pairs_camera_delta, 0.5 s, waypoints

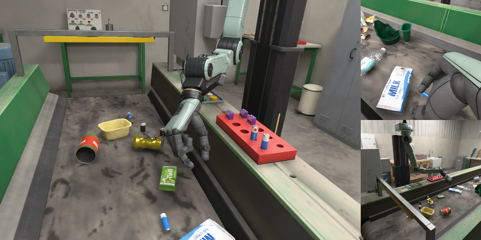R 44 105 708, 37 93 5, -82 35 -46, 17, tips 20 31 149, 20 81 150, 8 53 89, -13 48 79. Base. Camera 590, 5 -91 -41

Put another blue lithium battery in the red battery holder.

position x=-65 y=+72 z=+10 rotation rx=+2.9 ry=+8.9 rz=+13.8 grip=+1 thumb thumb_x=+0 thumb_y=+0 thumb_z=+0 index index_x=+0 index_y=-1 index_z=+1 middle middle_x=+0 middle_y=+0 middle_z=+0 ring ring_x=+0 ring_y=+0 ring_z=+0 | base forward=+0 left=+0 turn_left=+0.0
